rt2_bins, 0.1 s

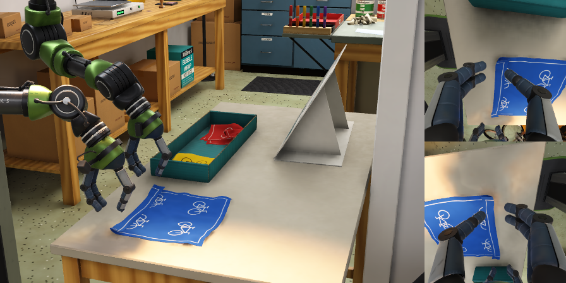R 396 -104 61, 4 0 -100, -100 0 -4, 33, tips 0 -26 145, 12 24 147, -12 24 146. L 395 99 62, 3 0 -100, 100 0 3, 32, tips 0 25 146, 12 -24 147, -12 -24 146. Base. Camera 1007 -1136 621, -32 89 -34, 94 33 -1

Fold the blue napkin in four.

0 139 129 127 128 130 126 189 128 128 128 128 128 128 128 128 128 140 128 128 130 130 127 190 128 128 128 128 128 128 128 128 128 128 128 128
